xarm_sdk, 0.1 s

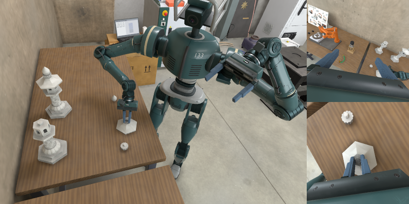R 346 -205 901, 37 16 -91, 38 -93 -1, 17. L 434 199 1386, 74 -45 -50, -52 -85 0, 110. Base. Camera 995 170 1770, -69 -24 -69, -41 90 10
right.set_servo_cartesian([345.8, -205.0, 901.2, -179.6, -23.8, 22.1])
right.set_gripper_position(135)
left.set_servo_cartesian([434.5, 199.0, 1386.3, -179.5, -60.2, -31.8])
left.set_gripper_position(850)
base.move(0.0, 0.0, 0.0)

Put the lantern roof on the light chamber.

right.set_servo_cartesian([350.9, -209.3, 922.2, -179.6, -23.8, 22.0])
right.set_gripper_position(0)
